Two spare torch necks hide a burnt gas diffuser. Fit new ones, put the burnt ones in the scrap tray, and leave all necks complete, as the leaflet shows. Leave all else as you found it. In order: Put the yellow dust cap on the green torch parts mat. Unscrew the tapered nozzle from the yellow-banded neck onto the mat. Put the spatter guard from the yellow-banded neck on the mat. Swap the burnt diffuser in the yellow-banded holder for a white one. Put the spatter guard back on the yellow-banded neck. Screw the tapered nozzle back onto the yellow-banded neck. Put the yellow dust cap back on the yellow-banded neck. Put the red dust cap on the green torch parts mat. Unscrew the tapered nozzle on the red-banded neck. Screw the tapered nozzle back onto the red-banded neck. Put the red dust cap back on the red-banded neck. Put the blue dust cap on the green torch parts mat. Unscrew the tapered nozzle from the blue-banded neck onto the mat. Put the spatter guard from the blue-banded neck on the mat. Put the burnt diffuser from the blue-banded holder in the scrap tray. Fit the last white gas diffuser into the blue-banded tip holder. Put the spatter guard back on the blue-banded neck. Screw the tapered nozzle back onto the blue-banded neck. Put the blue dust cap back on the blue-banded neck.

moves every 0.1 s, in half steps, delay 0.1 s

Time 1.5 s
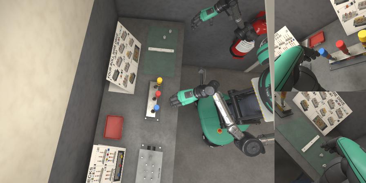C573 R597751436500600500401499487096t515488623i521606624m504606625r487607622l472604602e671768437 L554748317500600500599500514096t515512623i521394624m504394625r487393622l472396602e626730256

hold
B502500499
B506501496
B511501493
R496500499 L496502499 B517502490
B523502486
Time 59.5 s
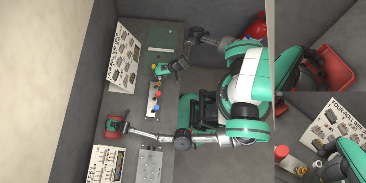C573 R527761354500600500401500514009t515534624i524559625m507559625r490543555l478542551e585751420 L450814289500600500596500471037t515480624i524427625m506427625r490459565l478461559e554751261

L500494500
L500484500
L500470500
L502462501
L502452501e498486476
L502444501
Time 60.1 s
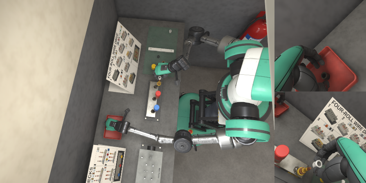C573 R527761354500600500401500514009t515534624i524559625m507559625r490543555l478542551e585751420 L450808289500600500596500471037t515479624i524427625m506427625r490459566l479460559e554751258

L508436497
L520434493
L533434487502506501500
L546438479505516504500
L559446473509524505500
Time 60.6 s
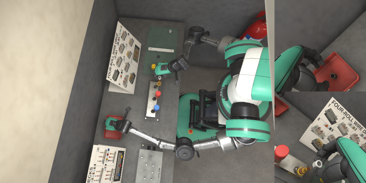C573 R527761354500600500401500514009t515534624i524559625m507559625r490543555l478542551e585751420 L454792288499600500595501469037t515479624i524427625m506427625r490459566l479460559e555749247

L569452470511530506500
L573458472510532508500
L571462469510530508500e551500421
L570464469511530506500
L569464470511532506500
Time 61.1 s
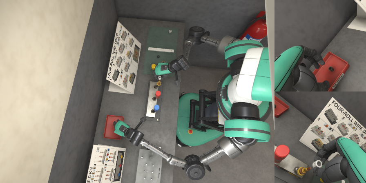C573 R527761354500600500401500514009t515534624i524559625m507559625r490543555l478542551e585751420 L473779280492599509583512446037t515479624i524427625m506427625r490459566l479460559e570751221

L571468471511532506500
L569470470511530506500
L570474467511530506500
L573478466511532506500
L574480464510532508500
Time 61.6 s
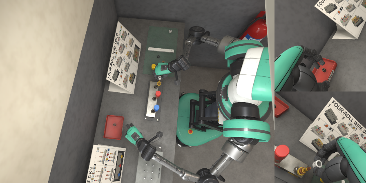C573 R527761354500600500401500514009t515534624i524559625m507559625r490543555l478542551e585751420 L489772274489598519566522428037t515479624i524427625m506427625r490459566l479460559e582749209

L574484464510530508500
L572488463511530506500
L572492463511530506500e559450462
L567494465511528506500
L559496469509526505500
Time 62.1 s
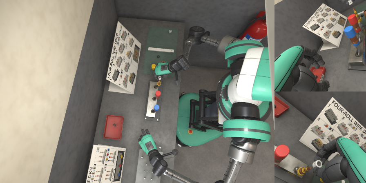C573 R527761354500600500401500514009t515534624i524559625m507559625r490543555l478542551e585751420 L509768265488595530542532415037t515479624i524427625m506427625r490459566l479460559e598740198

L550496474507524505500
Re499500502 L545498478507520505500e522392493
L537498480505514504500
L529496481505510504500
L519498488504508501500
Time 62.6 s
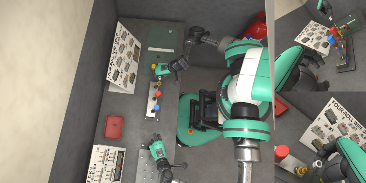C573 R527761354500600500401500514009t515534624i524559625m507559625r490543555l478542551e585751420 L522767259490592538523539411037t515479624i524427625m506427625r490459566l479460559e608714194

L509500493
hold
hold
hold
R502506501501500503500
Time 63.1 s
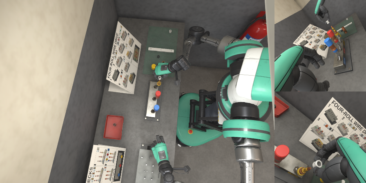C573 R527761354500600500401500514009t515534624i524559625m507559625r490543555l478542551e585751420 L524767257491591539521541411037t515479624i524427625m506427625r490459566l479460559e608713194

R504514500500500504500
R504522500500500506500
R506524502499500508500
R504524501
R503520499
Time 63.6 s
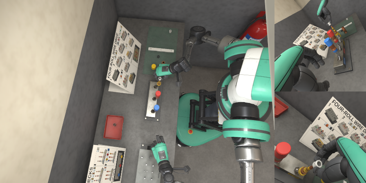C573 R528766354495600500401495514009t515534624i524558625m507559625r490543555l478542551e588753422 L524767257491591539521541411037t515479624i524427625m506427625r490459566l479460559e608713194

R501516498
R500512500
hold
hold
hold
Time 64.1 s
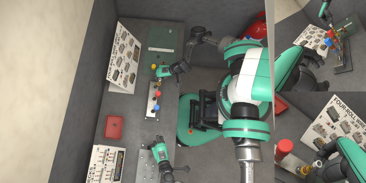C573 R528769354495600500401495514009t515534624i524558625m507559625r490543555l478542551e589755422 L524767257491591539521541411037t515479624i524427625m506427625r490459566l479460559e608713194

R499504502496500499500
R499508502494500498500
R499512504494500498500
R499512502494500498500e509500510
R499514502
R502514501
